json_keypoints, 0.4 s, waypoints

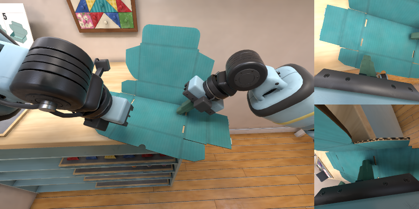R 505 -99 866, 19 52 -83, -28 -78 -56, 0. L 449 89 899, 36 -13 -92, -33 -94 0, 0. Base. Head -3 46. Camera 231 -4 1181, 70 -4 -72, -5 -100 0
{"right": {"points": [482.1, -161.9, 965.7, 508.0, -91.3, 871.7, 502.5, -107.0, 860.5]}, "left": {"points": [405.6, 104.2, 1010.2, 445.4, 79.6, 899.3, 452.0, 98.5, 899.3]}, "base": [0.0, 0.0, 0.000], "head": [-0.051, 0.800]}

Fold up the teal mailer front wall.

{"right": {"points": [484.0, -160.8, 957.0, 509.1, -91.2, 862.0, 503.5, -107.0, 851.1]}, "left": {"points": [352.9, 53.0, 1000.4, 385.8, 30.4, 886.8, 392.6, 49.2, 886.8]}, "base": [0.0, 0.2, 0.000]}
